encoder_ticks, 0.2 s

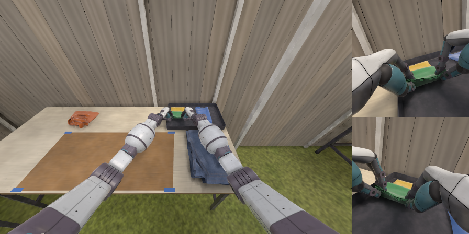R joints 42 12 -27 64 28 -27 19, 908 -64 846, 37 39 -84, 92 0 40, 0, tips 20 46 154, 30 63 155, 6 66 153. L joints 44 13 -34 64 23 -26 30, 908 43 845, 37 -39 -85, -92 -1 -40, 0, tips 21 -47 153, 31 -66 155, 6 -69 154. Torso joints 562. Base. Head 0 42. Camera 120 0 1550, 74 0 -67, 0 -100 0
2529,2185,1738,2779,2365,1740,2270,0,20,46,154,30,63,155,6,66,153,2552,2201,1661,2774,2315,1753,2386,0,21,-47,153,31,-66,155,6,-69,154,562,0,0,2048,2047,2525

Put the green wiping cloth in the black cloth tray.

2535,2191,1731,2781,2387,1693,2272,0,23,67,147,29,52,151,6,63,152,2557,2206,1654,2781,2338,1706,2389,0,23,-64,147,29,-54,151,6,-67,152,562,0,0,2048,2047,2524
